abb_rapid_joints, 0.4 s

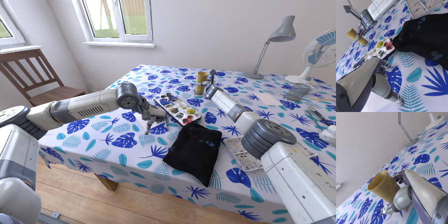R joints 81 1 -78 27 13 -22 146, 917 -46 840, 71 65 -27, 68 -73 0, 89, tips 15 -5 124, 21 99 125, 4 100 125, -12 100 122, -28 100 105. L joints 83 56 -77 119 79 -65 20, 499 149 774, -2 3 -100, -72 69 4, 70, tips 15 12 123, 15 -103 124, 6 -44 75, -10 -40 66, -21 -39 60. Torso joints 447. Base. Camera 134 19 1171, 77 17 -62, 22 -98 0
T_ROB_R: MoveAbsJ [81.0,1.5,-77.7,26.5,12.6,-21.6,145.6], vmax, fine, tool0;
T_ROB_R: g_MoveTo 89.4;
T_ROB_R: Set_thumb [15.2,-5.2,124.4];
T_ROB_R: Set_index [21.0,98.9,125.5];
T_ROB_R: Set_middle [4.1,99.5,125.3];
T_ROB_R: Set_ring [-12.4,99.8,121.7];
T_ROB_R: Set_little [-28.1,99.8,104.6];
T_ROB_L: MoveAbsJ [83.4,56.4,-77.3,119.0,78.6,-65.0,20.4], vmax, fine, tool0;
T_ROB_L: g_MoveTo 70.1;
T_ROB_L: Set_thumb [15.1,11.5,123.2];
T_ROB_L: Set_index [15.1,-103.5,124.2];
T_ROB_L: Set_middle [6.0,-43.7,74.8];
T_ROB_L: Set_ring [-9.9,-40.1,66.1];
T_ROB_L: Set_little [-21.4,-38.6,59.5];
Set_torso [446.7];
Set_base [0.0,0.0,0.0];

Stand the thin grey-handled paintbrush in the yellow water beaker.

T_ROB_R: MoveAbsJ [81.0,1.5,-77.6,26.6,12.6,-21.7,145.6], vmax, fine, tool0;
T_ROB_R: g_MoveTo 51.2;
T_ROB_R: Set_thumb [15.4,16.4,124.4];
T_ROB_R: Set_index [20.9,77.6,125.5];
T_ROB_R: Set_middle [4.1,78.3,125.3];
T_ROB_R: Set_ring [-12.4,78.6,121.7];
T_ROB_R: Set_little [-27.3,87.0,109.6];
T_ROB_L: MoveAbsJ [82.3,52.9,-76.7,113.9,83.5,-62.8,8.6], vmax, fine, tool0;
T_ROB_L: g_MoveTo 39.7;
T_ROB_L: Set_thumb [15.3,-7.7,118.4];
T_ROB_L: Set_index [16.2,-76.4,107.7];
T_ROB_L: Set_middle [6.0,-43.7,74.7];
T_ROB_L: Set_ring [-9.9,-40.2,66.1];
T_ROB_L: Set_little [-21.3,-38.5,59.4];
